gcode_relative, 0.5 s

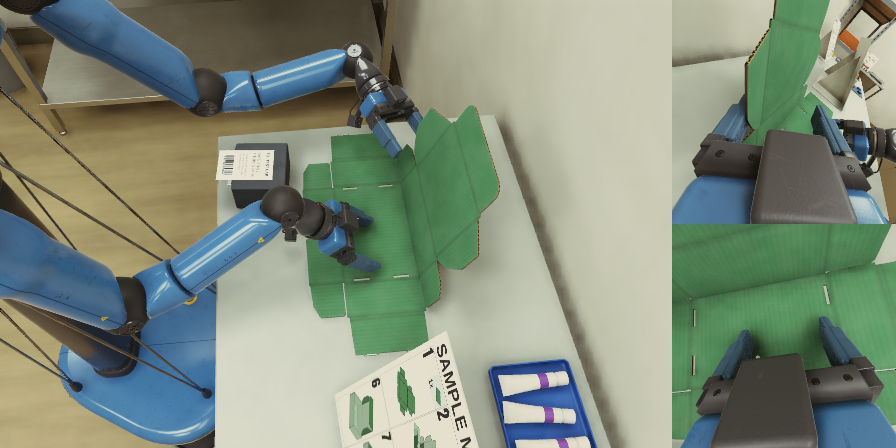R 596 -54 901, 71 1 -71, 1 -100 0, 94. L 695 100 1011, 41 -89 -21, -82 -46 33, 85. Base. Camera 482 -560 1827, 5 51 -86, 100 -9 0

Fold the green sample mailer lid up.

T1 G91 G1 X-0.5 Y0.1 Z-0.4 A0.1 B-0.1 C-0.4 S94.0
T2 G91 G1 X-26.0 Y6.0 Z0.9 A8.1 B-7.1 C-2.6 S71.5
